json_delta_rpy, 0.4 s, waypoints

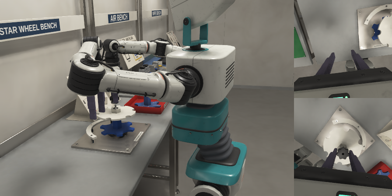R 488 -51 203, 0 0 -100, 67 -75 0, 47. L 382 238 247, 0 -1 -100, 17 -99 1, 66. Base. Camera -247 1072 629, 42 -85 -31, -90 -44 -3

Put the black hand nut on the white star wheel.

{"right": {"position": {"x": -1.1, "y": 0.1, "z": -3.8}, "rotation": {"roll": 0.0, "pitch": 0.0, "yaw": -0.4}, "grip": 0.24}, "left": {"position": {"x": 0.4, "y": -0.2, "z": -0.2}, "rotation": {"roll": 0.2, "pitch": 0.3, "yaw": 0.1}}, "base": {"forward": -0.1, "left": 0.0, "turn_left": 0.0}}
